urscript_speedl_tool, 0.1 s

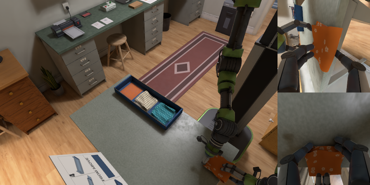R 307 933 310, 1 100 0, 64 0 77, 58, tips 0 -38 145, 12 37 146, -12 37 147. L 384 936 231, -65 51 56, 38 86 -33, 50, tips 0 34 146, 12 -33 147, -12 -33 147. Base. Camera 950, -5 77 64, 100 7 0

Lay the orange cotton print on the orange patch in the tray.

speedl(in_tool([0.000, 0.000, 0.000, 0.00, 0.00, 0.00]), a=5) # right
rq_move(141) # right
set_thumb([0.000, 0.000, 0.000]) # right
set_index([0.000, 0.000, 0.000]) # right
set_middle([0.000, 0.000, 0.000]) # right
speedl(in_tool([-0.007, -0.042, -0.031, 0.00, 0.00, 0.00]), a=5) # left
rq_move(153) # left
set_thumb([0.000, 0.000, 0.000]) # left
set_index([0.000, 0.000, 0.000]) # left
set_middle([0.000, 0.000, 0.000]) # left
set_base([0.000, 0.000, 0.00])
